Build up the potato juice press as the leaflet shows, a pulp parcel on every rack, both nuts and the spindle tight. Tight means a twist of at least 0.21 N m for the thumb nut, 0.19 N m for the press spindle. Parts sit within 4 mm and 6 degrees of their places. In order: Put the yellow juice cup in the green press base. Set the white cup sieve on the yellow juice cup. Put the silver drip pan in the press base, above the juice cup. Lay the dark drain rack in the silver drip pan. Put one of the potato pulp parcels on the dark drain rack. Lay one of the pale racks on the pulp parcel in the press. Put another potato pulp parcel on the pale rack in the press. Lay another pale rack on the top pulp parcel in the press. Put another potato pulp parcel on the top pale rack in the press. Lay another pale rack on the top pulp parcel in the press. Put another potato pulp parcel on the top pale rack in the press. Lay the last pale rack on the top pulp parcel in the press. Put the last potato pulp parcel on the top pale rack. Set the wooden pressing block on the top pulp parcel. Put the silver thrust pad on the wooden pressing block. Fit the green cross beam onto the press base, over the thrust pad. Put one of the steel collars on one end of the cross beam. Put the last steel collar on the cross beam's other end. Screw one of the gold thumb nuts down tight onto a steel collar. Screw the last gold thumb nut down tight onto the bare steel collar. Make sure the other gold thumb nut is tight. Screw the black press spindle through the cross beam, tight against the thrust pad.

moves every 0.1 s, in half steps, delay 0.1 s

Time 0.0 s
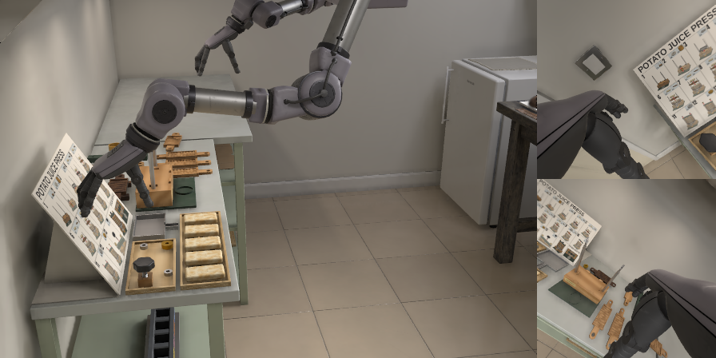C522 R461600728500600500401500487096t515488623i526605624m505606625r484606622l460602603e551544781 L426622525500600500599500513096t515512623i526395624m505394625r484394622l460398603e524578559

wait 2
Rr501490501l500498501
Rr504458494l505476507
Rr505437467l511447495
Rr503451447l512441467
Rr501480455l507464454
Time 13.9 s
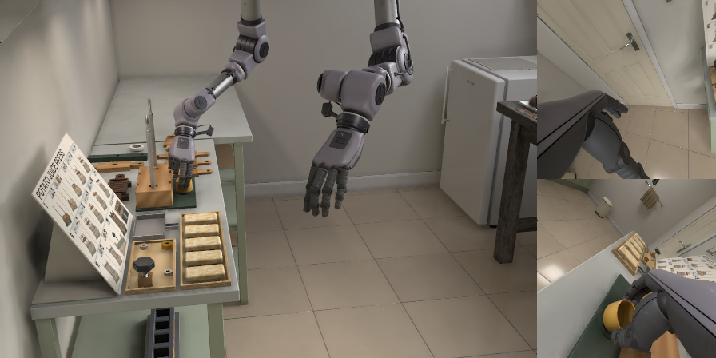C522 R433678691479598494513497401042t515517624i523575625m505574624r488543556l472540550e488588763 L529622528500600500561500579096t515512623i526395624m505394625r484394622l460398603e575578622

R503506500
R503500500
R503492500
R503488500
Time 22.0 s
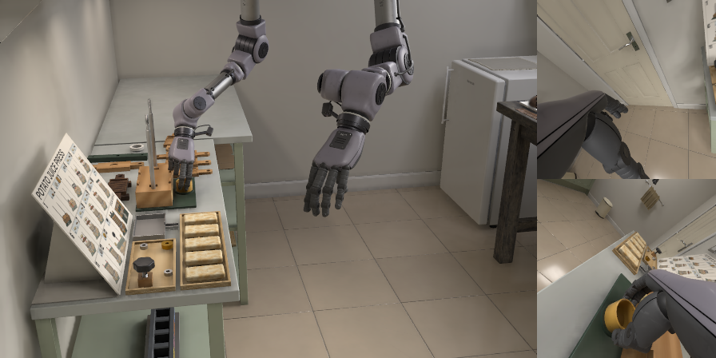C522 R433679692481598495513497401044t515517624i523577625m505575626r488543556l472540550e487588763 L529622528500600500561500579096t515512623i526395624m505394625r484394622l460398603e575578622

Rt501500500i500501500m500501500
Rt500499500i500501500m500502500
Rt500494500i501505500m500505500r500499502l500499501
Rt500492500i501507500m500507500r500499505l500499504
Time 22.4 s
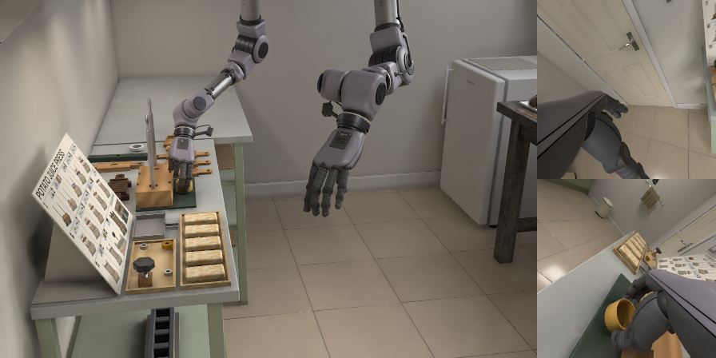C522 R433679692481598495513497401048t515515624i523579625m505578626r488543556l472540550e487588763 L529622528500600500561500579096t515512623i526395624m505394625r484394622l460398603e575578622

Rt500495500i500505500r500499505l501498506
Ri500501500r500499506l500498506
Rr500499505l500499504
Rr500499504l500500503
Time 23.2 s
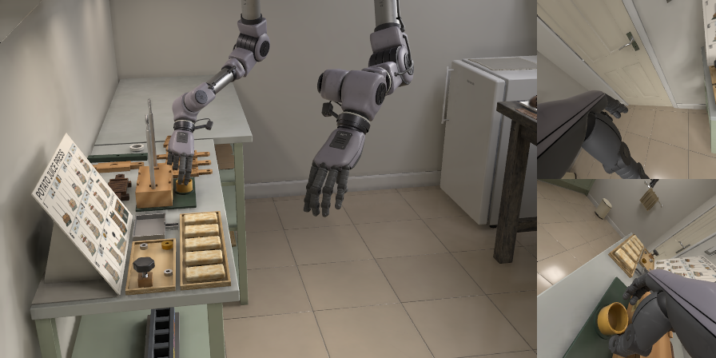C522 R433671692481598495514497401063t515508624i524586625m505586626r489540566l473538559e488587765 L529622528500600500561500579096t515512623i526395624m505394625r484394622l460398603e575578622

R484450572506472488500
R484462582506468485500
R484470585508468484500
R484472585508468484500
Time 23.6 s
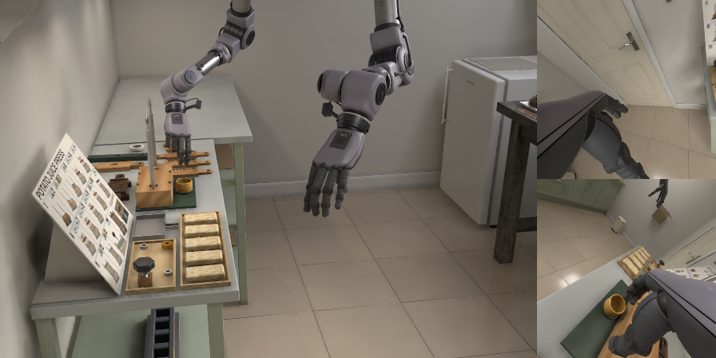C522 R431662706490599496533500406064t515508624i524586625m505586626r489540566l473538559e476579782 L529622528500600500561500579096t515512623i526395624m505394625r484394622l460398603e575578621

R484476572506472485500
R488482554506478488500
R493490530504488492500
hold
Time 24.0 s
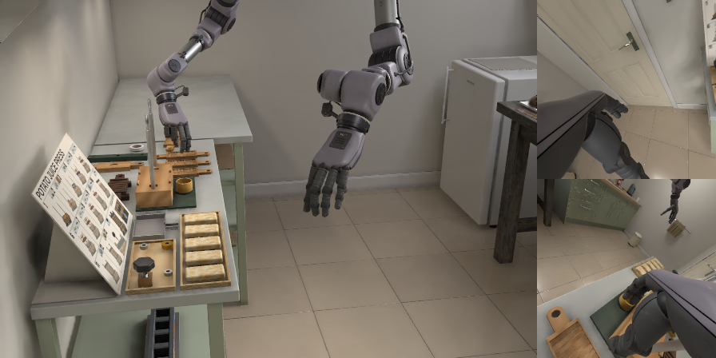C522 R428657720499600500549501413064t515508624i524586625m505586626r489540566l473538559e459567792 L529622528500600500561500579096t515512623i526395624m505394625r484394622l460398603e575578621

hold
hold
B501499499
B503492492
B507480481
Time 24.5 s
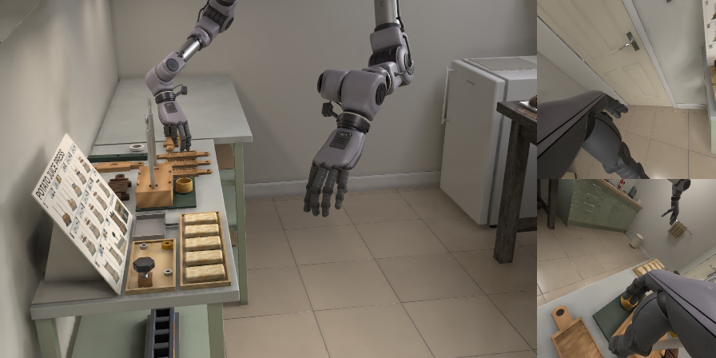C522 R428657721500600500550500413064t515508624i524586625m505586626r489540566l473538559e458566792 L529622528500600500561500579096t515512623i526395624m505394625r484394622l460398603e575578621

B511467469
B514456459
B516447450
B518441445
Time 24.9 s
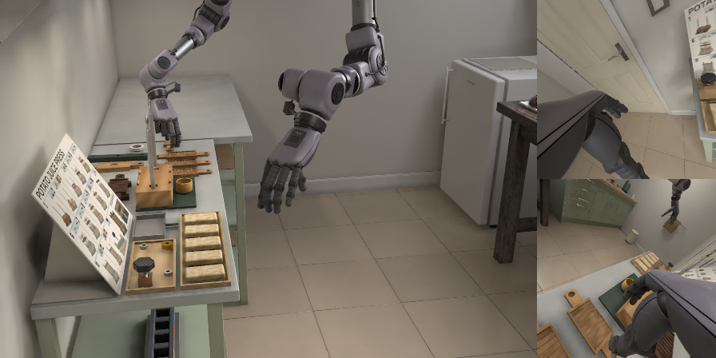C522 R417657733500600500542500409064t515508624i524586625m505586626r489540566l473538559e452566803 L502622533500600500567500574096t515512623i526395624m505394625r484394622l460398603e555578623

B519439442
B518439442
B518441444
B516447450
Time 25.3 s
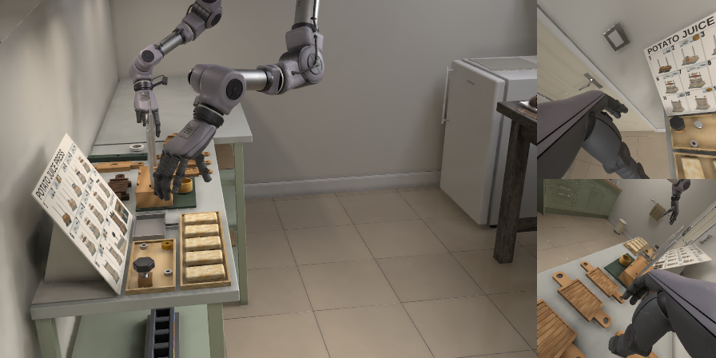C522 R398657763500600500527500404064t515508624i524586625m505586626r489540566l473538559e444566825 L448621551500600500579500562096t515512623i526395624m505394625r484394622l460398603e516578631

B514454457
B511466468
B508478478
hold
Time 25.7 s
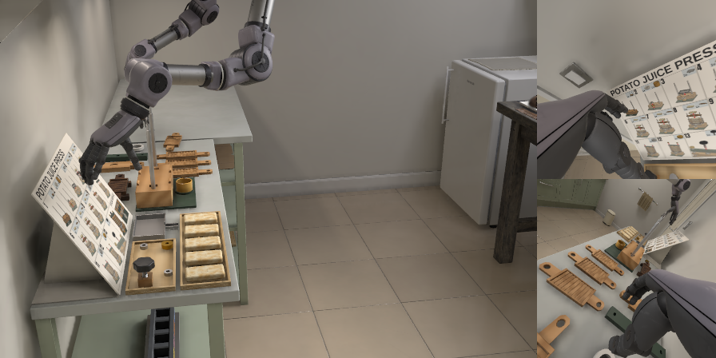C522 R387657788500600500514500401064t515508624i524586625m505586626r489540566l473538559e441566843 L410622572501600500586500551096t515512623i526395624m505394625r484394622l460398603e487578641

hold
hold
hold
hold
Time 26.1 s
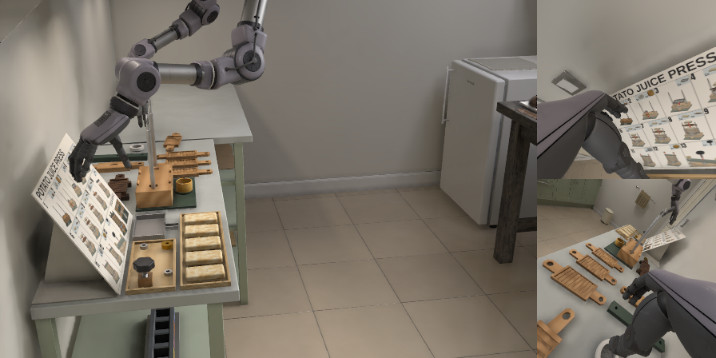C522 R386657790500600500513500401064t515508624i524586625m505586626r489540566l473538559e441566845 L406622574500600500587500550096t515512623i526395624m505394625r484394622l460398603e484578642

hold
hold
hold
R486514508
R472530516
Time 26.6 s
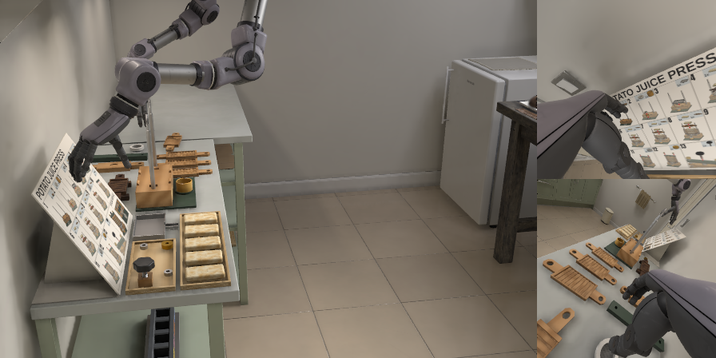C522 R386657790500600500513500401064t515508624i524586625m505586626r489540566l473538559e441566845 L406622574500600500587500550096t515512623i526395624m505394625r484394622l460398603e484578642

R458542521
R458546524
R463538520500498500500
R475526514
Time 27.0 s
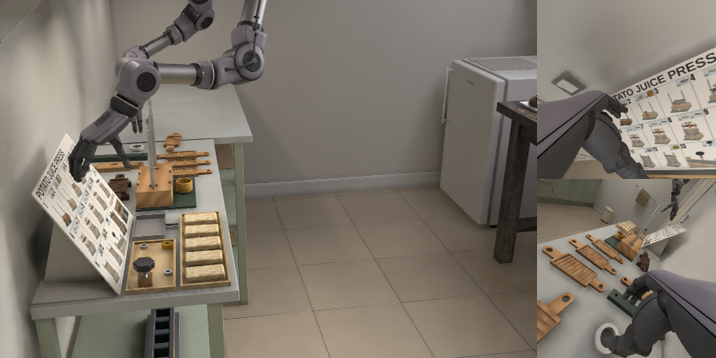C522 R379665794500600500513500401064t515508624i524586625m505586626r489540566l473538559e435571839 L406622574500600500587500550096t515512623i526395624m505394625r484394622l460398603e484578643

R488512507
R497504502
hold
hold
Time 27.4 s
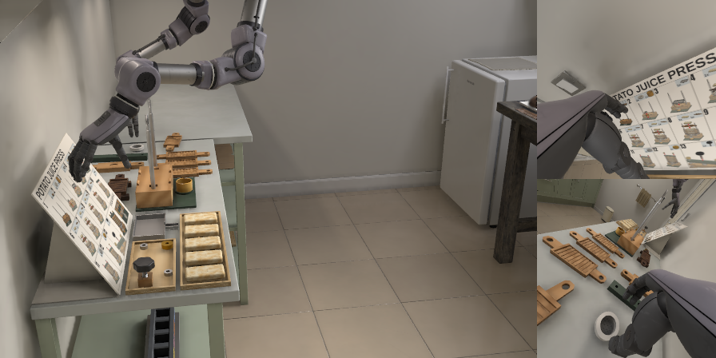C522 R375668796500600500514500401064t515508624i524586625m505586626r489540566l473538559e432573836 L406622574500600500587500550096t515512623i526395624m505394625r484394622l460398603e484578643

R498528501
R497554502
R499560498
R500552500
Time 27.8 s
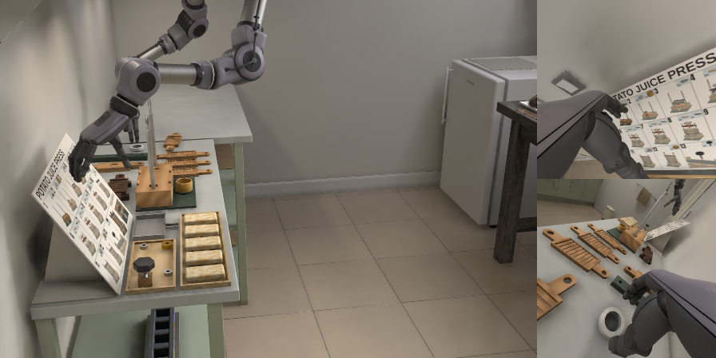C522 R375675796500600500514500401064t515508624i524586625m505586626r489540566l473538559e431576831 L406622574500600500587500550096t515512623i526395624m505394625r484394622l460398603e484578643

R501542502
R500530500t500503500i500498500m500498500
R500518500t500506500i500495500m500495500
R500508500t500509500i499492500m500491500
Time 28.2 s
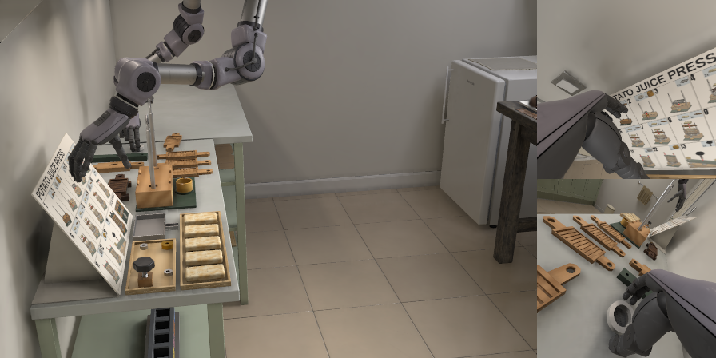C522 R375683796500600500514500401061t515509624i524585625m505585626r489540566l473538559e428580823 L406622574500600500587500550096t515512623i526395624m505394625r484394622l460398603e484578643

Rt500511500i499490500m500490500
Rt500504500i500495500m500494500
Rt500498500i500500499m500495500
Rt501510498i500495499m500495498r500500499l500500499
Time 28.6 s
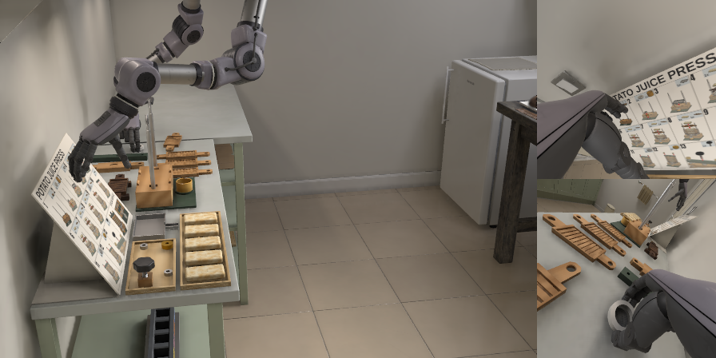C522 R375684796500600500514500401046t515516624i523577626m505576626r489540566l473538559e427581822 L406622574500600500587500550096t515512623i526395624m505394625r484394622l460398603e484578643

R500496500t502524495i499489498m500490496r500500497l500500497 L501502504
R498466501t503533491i499485497m500487495 L504516522500502500500
R503434500t502531492m500486496r500500497l500500498 L508532544500506500500
R525418494t503531492i499483497m500484496r500500497l500500498 L511548564500508500500
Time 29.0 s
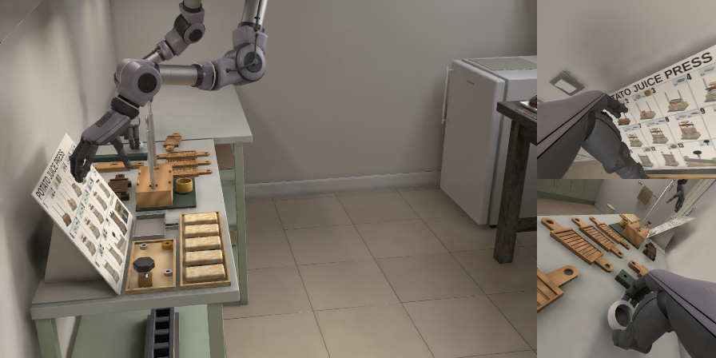C522 R375679796500600500514500401043t515518624i523576625m505575625r489540563l473538557e428580825 L406623576500600500587500549096t515512623i526395624m505394625r484394622l460398603e484579644

R549418476l500500498 L512552573500508500500
R571430462i499484497m500485495r500500497l500500498 L515554576500508500500
R579444456t503529493i499486498m500486496l500501498 L515554576500508500500
R570460463497502500500t503526494i499487498m500487496r500501497l500501498 L515554574500508500500
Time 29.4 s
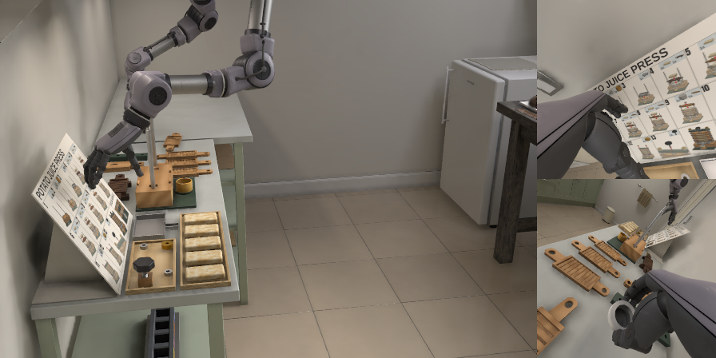C522 R386663791500600501514501401042t514518624i523575625m505574625r489540559l473538554e440571839 L409635592500600500590500544096t515512623i526395624m505394625r484394622l460398603e490585654

R551472472t503525495i499488498m500488497l500501498 L513550570500508500500
R526486485t503523495m500489497r500501498l500501498 L509540556500506500500
Rt503522495i499489498m500490497r500501499 L506528541503504500500
Rt503521496r500501499l500501499 L503514520
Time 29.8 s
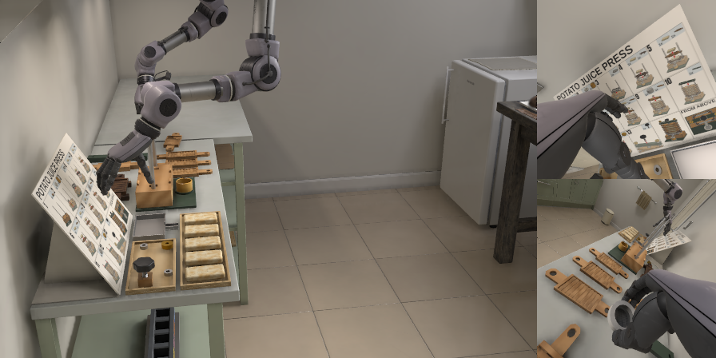C522 R395658786500600500513500401043t514517624i523576625m505575626r488541557l472539552e449568843 L411644605500600499592500539096t515512623i526395624m505394625r484394622l460398603e494589665

Rr500501499 L499504506500502500500
R500500500t502522495
hold
Rt502524495m500489497 B500501501
Rt503525495i499488498 B499507504
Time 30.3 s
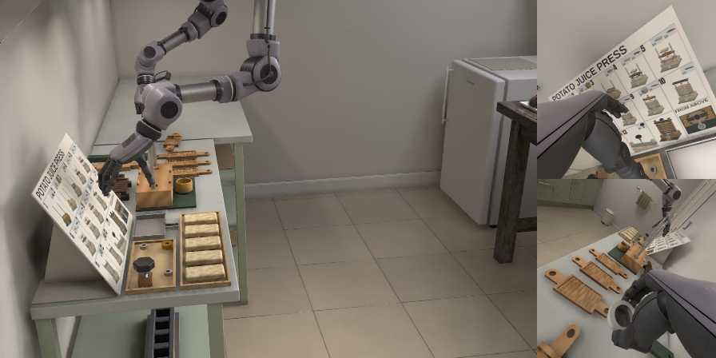C522 R395658786500600500513500401043t515517624i523576625m505574625r488543556l472540551e449568843 L411645607500600500592500538096t515512623i526395624m505394625r484394622l460398603e495590667

Rt503525494 L502500499 B497518511
B495532520
B494544527
B493553533
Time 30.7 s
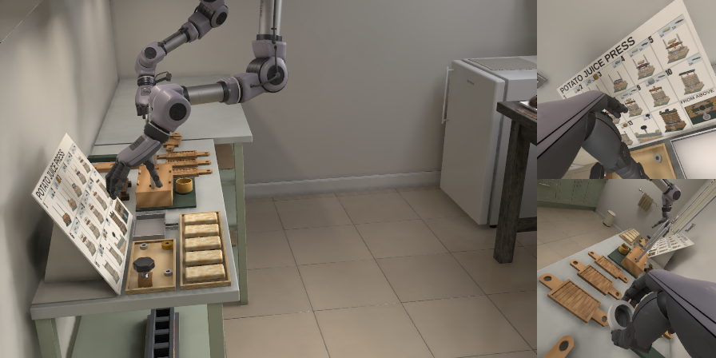C522 R397658778500600500516500401043t515517624i523576625m505574625r488543556l472540551e450568836 L420645600500600500591500541096t515512623i526395624m505394625r484394622l460398603e502590662

B491561537
R503500498t502523495 B490564540
B489565540
B490561538
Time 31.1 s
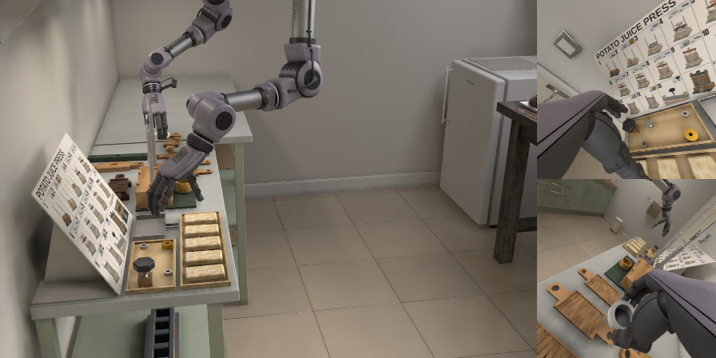C522 R410658750500600500526500403043t515518624i523576625m505575626r488543556l472540551e456568814 L450645575500600500586500550096t515512623i526395624m505394625r484394622l460398603e525590646

B491556535
B493547529
B495536523
B497524515
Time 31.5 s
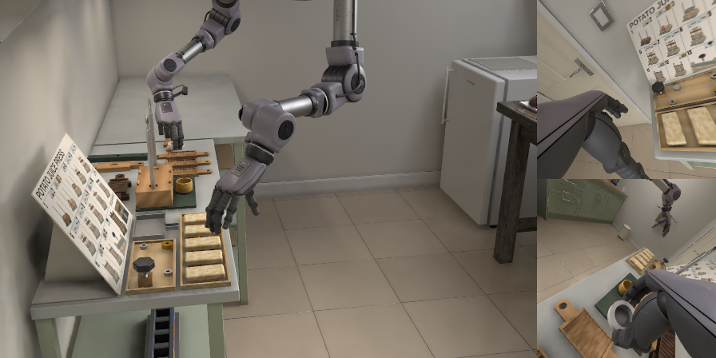C522 R425658724500600500536500407043t515518624i523576625m505575626r488543556l472540551e464568793 L483645554500600500581500559096t515512623i526395624m505394625r484394622l460398603e550590633

B498511507
hold
hold
hold
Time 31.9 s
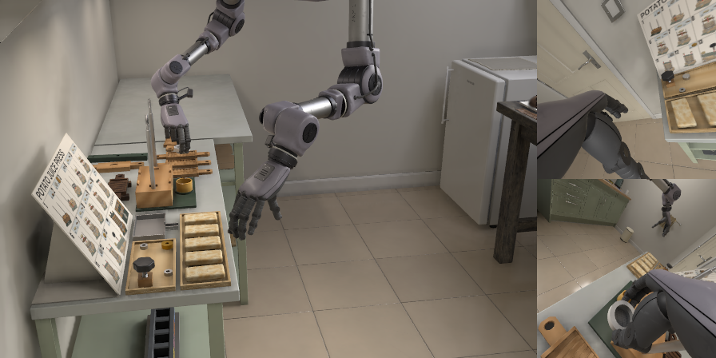C522 R430658718500600500538500408043t515518624i523576625m505575626r488543556l472540551e467568787 L492645549500600500579500561096t515512623i526395624m505394625r484394622l460398603e557590630

hold
hold
hold
R505508476500506500500
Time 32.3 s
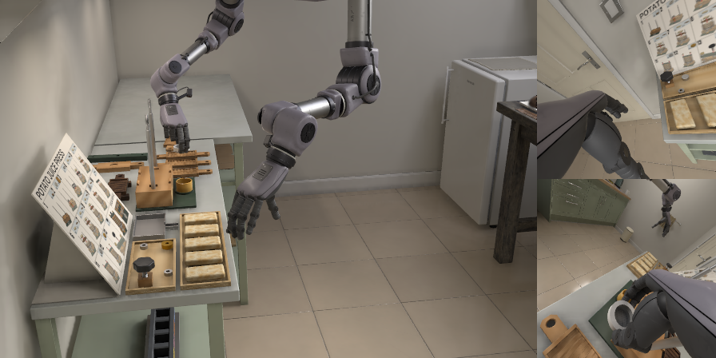C522 R429658718500600500538500408043t515518624i523576625m505575626r488543556l472540551e466568787 L492645550500600500579500561096t515512623i526395624m505394625r484394622l460398603e557590630

R508516451500514500500
R512524429500520500500
R513528420500522500500
R512528416500522500500
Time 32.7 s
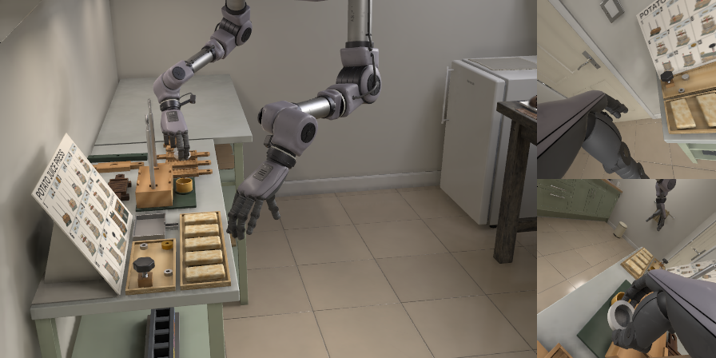C522 R431662708500600500529500404043t515518624i523576625m505575626r488543556l472540551e473575780 L492645550500600500579500561096t515512623i526395624m505394625r484394622l460398603e557590630

R513526420501522502500
R510518440501516502500
R509514458500512500500
R503506480
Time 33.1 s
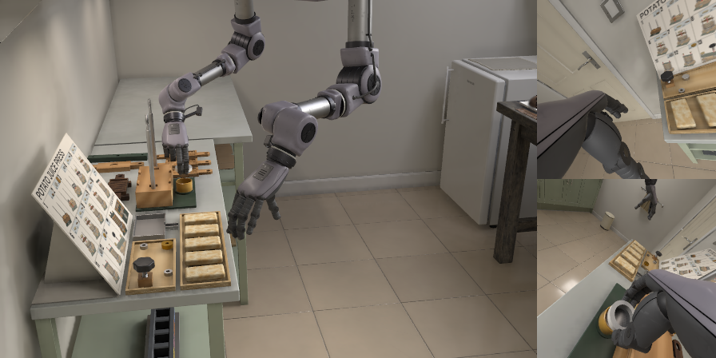C522 R433667693500600500515500401043t515518624i523576625m505575626r488543556l472540551e484585763 L492645549500600500579500561096t515512623i526395624m505394625r484394622l460398603e557590630

hold
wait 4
R498500501
hold
R498500501t502522495m500490497
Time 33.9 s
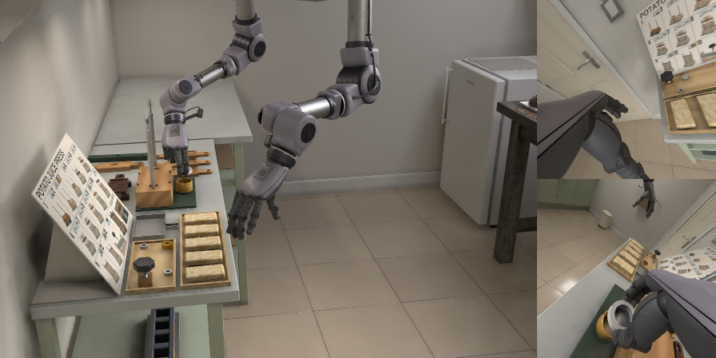C522 R433667691500600500514500401043t515518624i523576625m505575626r488543556l472540551e485586760 L492645550500600500579500561096t515512623i526395624m505394625r484394622l460398603e557590630

hold
hold
R500520500
R499540498
R499540498
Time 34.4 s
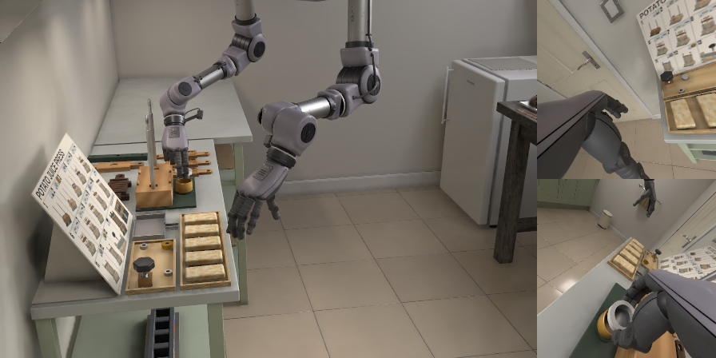C522 R433670692500600500514500401043t515518624i523576625m505575626r488543556l472540551e485586759 L492645550500600500579500561096t515512623i526395624m505394625r484394622l460398603e557590630

R499526498501500502500
R500512500
hold
R501502502
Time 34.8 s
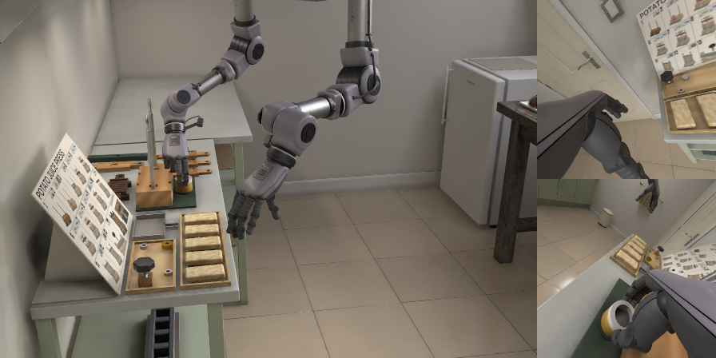C522 R433675691500600500514500401043t515517624i523576625m505575626r488543556l472540551e484587756 L492645550500600500579500561096t515512623i526395624m505394625r484394622l460398603e557590630

hold
hold
Lr500502500
Lr502520501l502508504
Lr504551487l508536505
